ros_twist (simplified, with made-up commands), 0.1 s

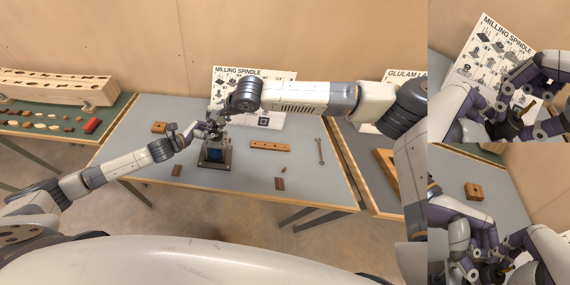R 530 53 216, 0 0 -100, 67 74 0, 20, tips 15 30 124, 25 65 125, 6 66 125, -10 43 56, -22 42 51. L 530 56 186, 19 -94 -29, -98 -20 0, 3, tips 15 -34 124, 16 -60 125, 6 -45 63, -10 -43 56, -22 -42 51. Camera 124 9 647, 61 8 -79, 13 -99 0

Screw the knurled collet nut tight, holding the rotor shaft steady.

right_twist: {linear: {x: 0.000, y: 0.000, z: 0.000}, angular: {x: 0.00, y: 0.00, z: 0.00}}
right_gripper: {position: 0.006}
right_thumb: {thumb_x: 0.000, thumb_y: 0.000, thumb_z: 0.000}
right_index: {index_x: 0.000, index_y: 0.000, index_z: 0.000}
right_middle: {middle_x: 0.000, middle_y: 0.000, middle_z: 0.000}
right_ring: {ring_x: 0.000, ring_y: 0.000, ring_z: 0.000}
right_little: {little_x: 0.000, little_y: 0.000, little_z: 0.000}
left_twist: {linear: {x: 0.008, y: 0.001, z: 0.000}, angular: {x: 0.00, y: 0.00, z: 0.00}}
left_gripper: {position: 0.000}
left_thumb: {thumb_x: 0.000, thumb_y: 0.000, thumb_z: 0.000}
left_index: {index_x: 0.000, index_y: 0.000, index_z: 0.000}
left_middle: {middle_x: 0.000, middle_y: 0.000, middle_z: 0.000}
left_ring: {ring_x: 0.000, ring_y: 0.000, ring_z: 0.000}
left_little: {little_x: 0.000, little_y: 0.000, little_z: 0.000}
